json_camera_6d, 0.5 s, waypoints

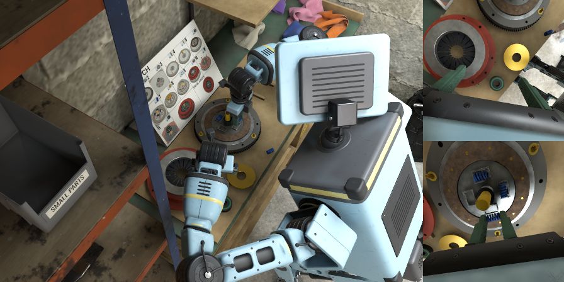R 100 -83 1450, 0 57 82, 53 -70 48, 27. L 12 92 1233, 4 26 96, 99 9 -6, 110. Base. Camera 1237, 0 -57 -82
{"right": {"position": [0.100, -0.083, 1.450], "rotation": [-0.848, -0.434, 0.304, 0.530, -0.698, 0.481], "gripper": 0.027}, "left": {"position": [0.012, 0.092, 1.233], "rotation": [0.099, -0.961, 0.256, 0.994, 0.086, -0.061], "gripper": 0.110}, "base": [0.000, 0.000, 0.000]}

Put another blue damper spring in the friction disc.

{"right": {"position": [0.094, -0.072, 1.463], "rotation": [-0.853, -0.427, 0.301, 0.522, -0.702, 0.484], "gripper": 0.000}, "left": {"position": [0.013, 0.092, 1.233], "rotation": [0.099, -0.962, 0.256, 0.994, 0.086, -0.062], "gripper": 0.110}, "base": [0.000, 0.000, 0.000]}
